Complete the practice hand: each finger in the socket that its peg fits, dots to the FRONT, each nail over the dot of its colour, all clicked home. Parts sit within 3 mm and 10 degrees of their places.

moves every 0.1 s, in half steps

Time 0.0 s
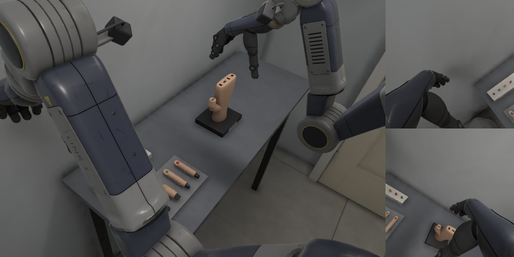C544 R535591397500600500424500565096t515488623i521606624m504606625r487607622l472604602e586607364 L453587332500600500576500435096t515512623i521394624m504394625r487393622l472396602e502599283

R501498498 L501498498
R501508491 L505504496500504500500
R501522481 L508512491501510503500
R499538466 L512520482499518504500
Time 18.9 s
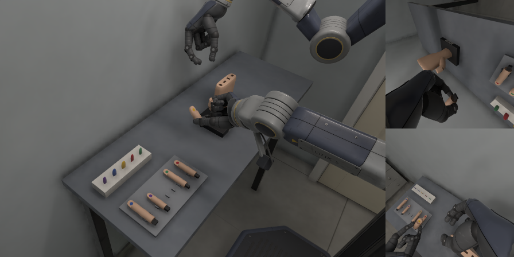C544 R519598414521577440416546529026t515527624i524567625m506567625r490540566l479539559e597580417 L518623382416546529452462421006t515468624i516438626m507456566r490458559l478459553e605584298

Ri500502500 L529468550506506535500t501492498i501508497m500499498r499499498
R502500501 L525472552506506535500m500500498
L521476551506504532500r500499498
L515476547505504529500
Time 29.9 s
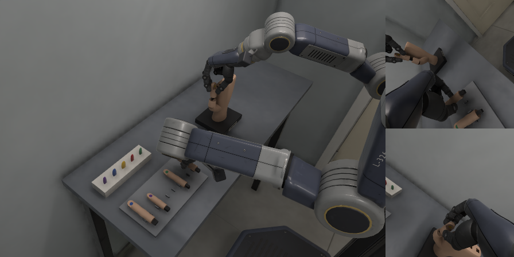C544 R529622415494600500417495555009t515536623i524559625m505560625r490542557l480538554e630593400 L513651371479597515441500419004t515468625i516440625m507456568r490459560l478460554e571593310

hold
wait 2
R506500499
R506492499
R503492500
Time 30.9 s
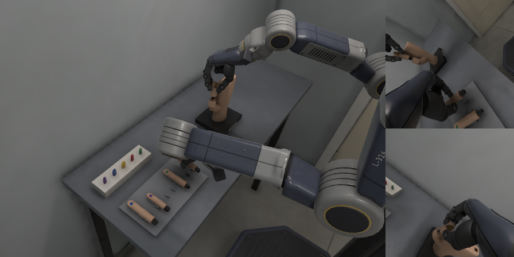C544 R529621415494600500417495555009t515536623i524559625m505560625r490542557l480538554e630593400 L513651371479597515441500419004t515468625i516440625m507456568r490459560l478460554e571593310

hold
hold
hold
R502500497
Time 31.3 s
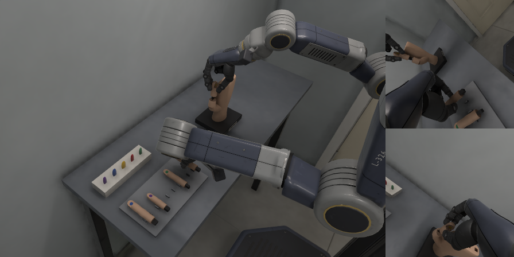C544 R529621415494600500417495555009t515536623i524559625m505560625r490542557l480538554e630593400 L512651371479597515441500419004t515467624i515439626m507456568r490459561l478460554e571593310

R502502497
R501506498
R501510498
R503510500
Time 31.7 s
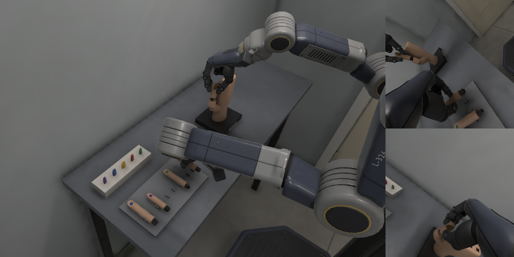C544 R529622414494600500417495555009t515536623i524559625m505560625r490542557l480538554e630593400 L513651371479597515441500419004t515467624i515439626m507456568r490459561l478460554e571593310

hold
R504504498
hold
R503504500
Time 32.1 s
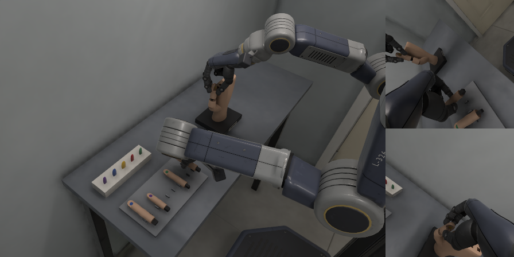C544 R529622414494600500417495555009t515536623i524559625m505560625r490542557l480538554e631593399 L513651371479597515441500419004t515467624i515439626m507456568r490459561l478460554e571593310

hold
R504508498
R504514498503500500500
R502518497
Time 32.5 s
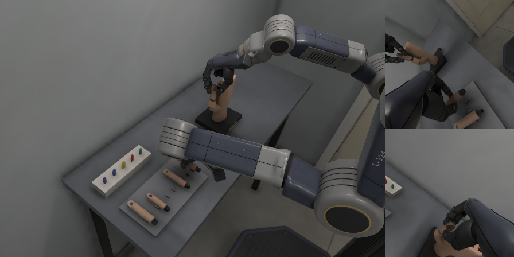C544 R529623414494600501417494555008t515536623i524559625m505560625r490542557l480538554e631593399 L513651371479597515441500419004t515467624i515439626m507456568r490459561l478460554e571593310

R504518495
R505522496501500498500
R505528496
R505532496
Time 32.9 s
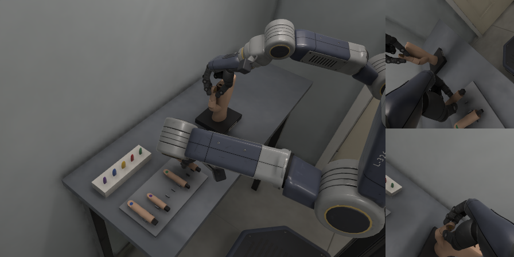C544 R529625414493600502417493555008t515536623i524559625m505560625r490542557l480538554e632593399 L513651371479597515441500419004t515467624i515439626m507456568r490459561l478460554e571593310

R507528498500500497500
R507530498500500497500
R504528498l499499501
R503520500m500490495
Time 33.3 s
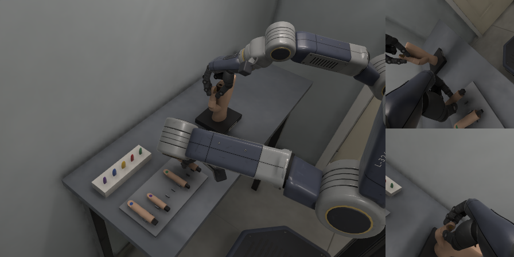C544 R529625414492600503417491555008t515536623i524559624m505559624r490542557l480538554e632593399 L513651371479597515441500419004t515467624i515439626m507456568r490459561l478460554e571593310

R503510500
R504504501
R503498502
hold
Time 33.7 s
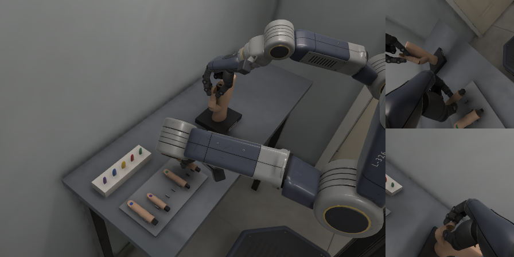C544 R529625414493600503417493555008t515536623i524559625m504560624r490542556l478537554e632593399 L512651371479597515441500419004t515467624i515439626m507456568r490459561l478460554e571593310

hold
Rt502519492i498490496m500492496
Rt501507498i499496499m500497499
Rt500499500i500501500m500501500
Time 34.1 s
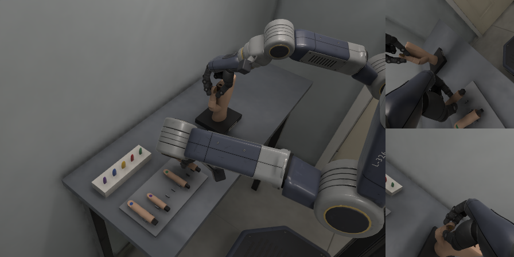C544 R529625414494600503417493555010t515535623i524560625m504560624r490542556l478537554e632593399 L512651371479597515441500419004t515467624i515439626m507456568r490459561l478460554e571593310

Rt500498500i500502500m500502500
Rt500497500i500503500m500503500
R503500500t500496500i500504500m500504500
Rt500486501i500507500m501512501r500499504l500500502
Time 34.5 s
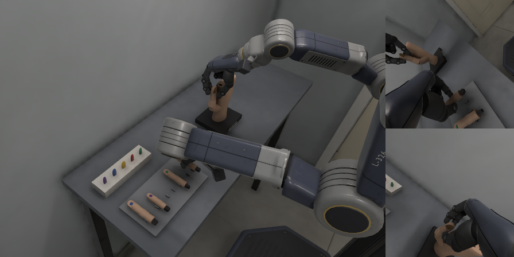C544 R529625414494600503417493555017t515532623i524563625m504563625r490542556l478537554e632593399 L512651371479597515441500419004t515467624i515439626m507456568r490459561l478460554e571593310

Rt500479501i500520500m501518501l501500502
Rt500475501i499521502m502523501r500499507l501501504
Rt500475500i499528500m501525500
Rt500480499i500523499m501518500r500500504
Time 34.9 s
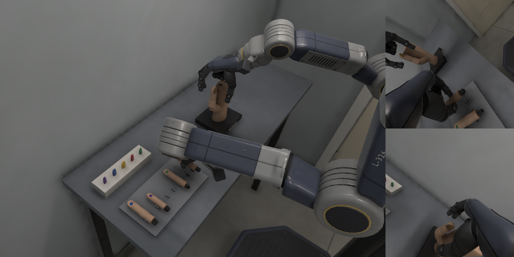C544 R529625414494600503417493555077t515501625i524593626m505593626r490540564l479538559e632593399 L513651371479597515441500419004t515467624i515439626m507456568r490459561l478460554e571593310

R503500500t500512499i500494499m501488499r500500503l500501501 L503492500502500504500
R503504500t500510500i500490500m501489500 L504484501503502510500
R503504500t500510499m500489499 L506474505502504517500
Rt500509500i500492500m500490500 L510462507505504524500
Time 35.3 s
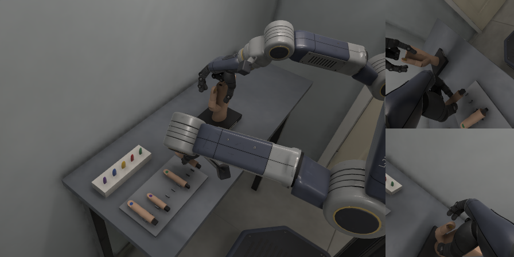C544 R530626414494600503417493555061t515509624i524587626m506583626r490540566l479539559e632593399 L513648372473595516440497420004t515467624i515439626m507456568r490459561l478460554e575593309

R501496498t500511500i500490500m500488500 L513456513506504528500
R501492498t500511500i500490499m500489500 L518456516507504530500
R500480500t500509500i500489500 L521454521507506533500
R500466500t500502499i500497499m500497499 L524454528506506535500e555488497
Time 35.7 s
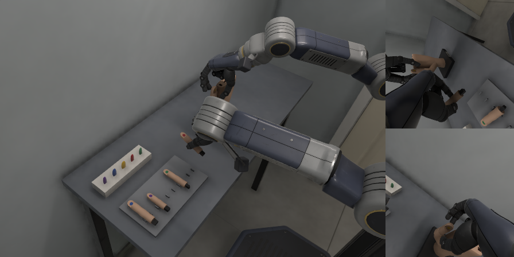C544 R529623414494600503417493555034t515522624i524573626m506570625r490540566l479539559e631593399 L516636376450583523439485422004t515467624i515439626m507456568r490459561l478460554e586592308

R500454500498500499500t501513497i499492498m500492497r500500498l500500498 L524456531506506535500
R500450503492498497500t500502500i500497500m500498500r499500500l500500501 L524458531507504533500
R498454503482496494500t501512498i500492499m500495499r500500498l500500499 L524460531507506533500
R495458504475494490500t499496501i501500501m500504501r500500501l500500501 L522462530507506533500
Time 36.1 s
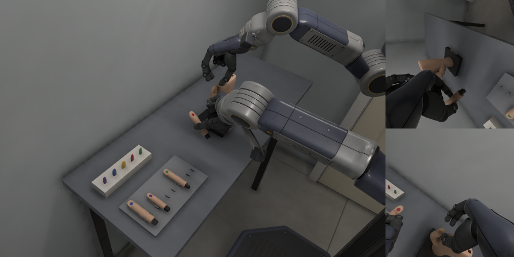C544 R529612414497600493416501554020t516531623i523566624m506565624r490540565l479539559e626593401 L520627384431566529441473424004t515467624i515439626m507456568r490459561l478460554e597588306

R488462506469494488500 L522462530507506533500
R482464507466494489500i500503501m500504501 L522462530507506533500
R477464507466494489500t500497501 L518464532507506533500
R477466507467492487500 L516468535507506533500
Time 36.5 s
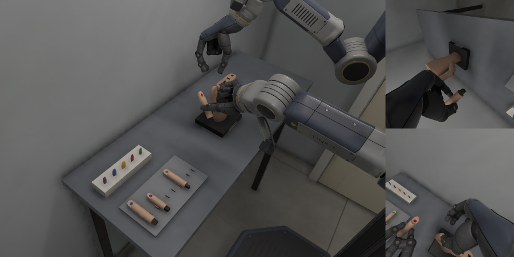C544 R525604415507595468414522547029t515525624i524569625m506569625r490540566l479539559e613589408 L523618391418546535446462424004t515467624i515439626m507456568r490459561l478460554e604585302

R475468506467492487500 L513472535507504530500
R475468506466494489500 L509478535506504528500
R478470503467494490500 L505484529505504524500
R482476501470494490500 L506490522504504518500e502500507
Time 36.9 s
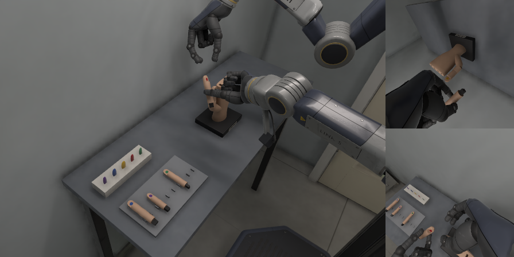C544 R520598415518582446415540534030t515524625i524569625m506569625r490540566l479539559e600583415 L524613399412527539452455424004t515467624i515439626m507456568r490459561l478460554e605585301

R489490494478496493500 L503494512503502510500
R497504488488498496500
R501508486 L503498500
hold
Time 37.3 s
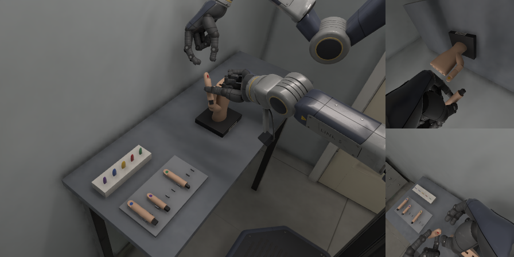C544 R519598413521577440416546529030t515524625i524569625m506569625r490540566l479539559e597581416 L525612400412525540453455424004t515467624i515439626m507456568r490459561l478460554e606584302

hold
hold
R507514488500502497500
R511526476502504494500
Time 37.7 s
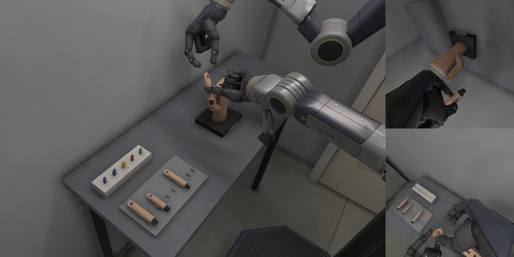C544 R519600411522577440417547530030t515524625i524569625m506569625r490540566l479539559e598581415 L525612400412525540453455424004t515467624i515439626m507456568r490459561l478460554e606584302

R513530470502502494500
R514530473
R511526476501500498500
R507522480
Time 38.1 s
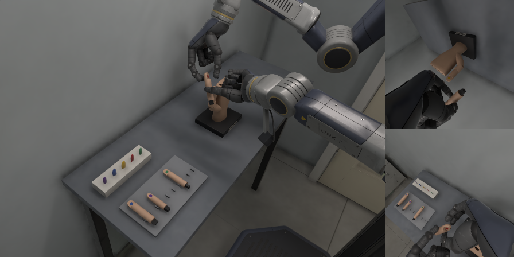C544 R522606406523577440418548531030t515524625i524569625m506569625r490540566l479539559e601584412 L525612400412525540453455424004t515467624i515439626m507456568r490459561l478460554e606584302

R506512489
R504504495
hold
hold
R500498500t500505500i500496500m500496500
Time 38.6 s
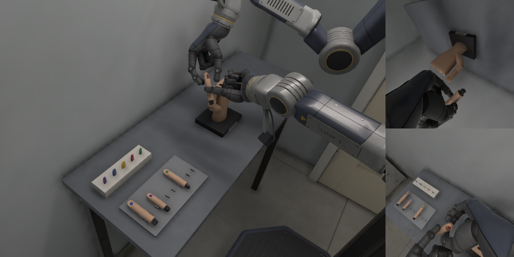C544 R522607405523577440418548531029t515525625i524569625m506569625r490540566l479539559e602585411 L525612400412525540453455424004t515467624i515439626m507456568r490459561l478460554e606585302

R498498499t500506500i500495500
Rt500506500i500495500m500495500
R500500497t500505500i500494500m500495500
Rt500504500i500495500m500495500
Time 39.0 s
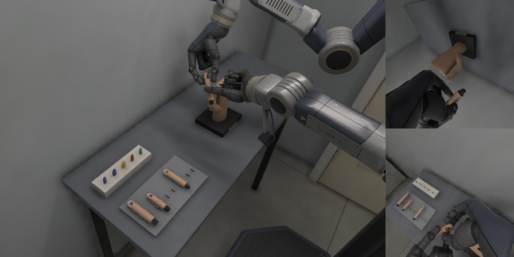C544 R521607405523577440418548531015t515532625i524562626m506563625r490540566l479539559e602585411 L525612400412525540453455424004t515467624i515439626m507456568r490459561l478460554e606584302

Rt500505500i500494500m500495500 Lt501496499i501506498
Rt500505500i500495500m500495500
Rt500500499i500499500m500495500
Rt501512496i499494498m500496498r500500499l500500499 Lt500496499i501504499
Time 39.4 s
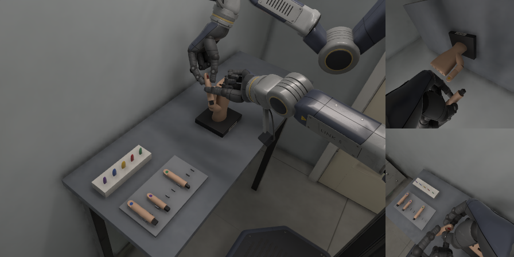C544 R521607405523577440418548531011t515533625i524559626m506558626r490540566l479539559e602585411 L525612400412525540453455424004t516468624i516440625m507456568r490459561l478460554e606584302

Rt502524490i498489495m499492495r500500497l501500497 L504498498t500499500i500501500
L505498496t500501500i500499500
Ri498489495m500490495r500500497l501501497 Lt500502500i499498500
Rt502522492r500500497l501500498 Lt500503500i499497500
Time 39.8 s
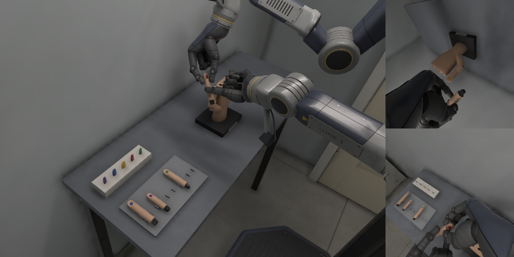C544 R521607405523577440418548531007t515536624i525557625m506559625r490540562l479540556e602585411 L525612400412525540453455424007t515469624i515438626m507456568r490459561l478460554e606584302

Ri497488496m500489495l500500498 Lt500504500i499496500
Rt503523491r500500497l500500498 Lt500505500i500493500m500500502r500500502l500500502
Rl500500498 Lt500504500m500500505r500501503
Ri497488495m499488494l501499500 Li500497500r500501503
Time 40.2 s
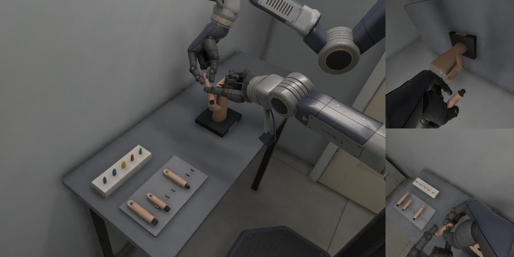C544 R521607405523577440418548531007t515536624i524558626m507559625r490540559l479539553e602585411 L525612400412525540453455424015t515474624i515431626m507457571r490459563l478460556e606584302

Lm500501503r500501503l500500502
Lm499500502r500500502
Lr500500502l500500502
hold
hold
Ll501501501
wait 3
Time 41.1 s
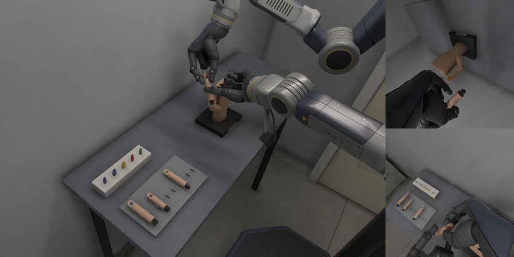C544 R521607405523577440418548531007t515536624i524557625m506559625r491540559l480538554e602585411 L525612400412525540453455424016t515475624i515431626m506457574r490460566l479461559e606584302

L517494491i500501500
L533492480
R500496503506502502500 L534496463499498492500
R497492508514504505500 L519502449498496483500
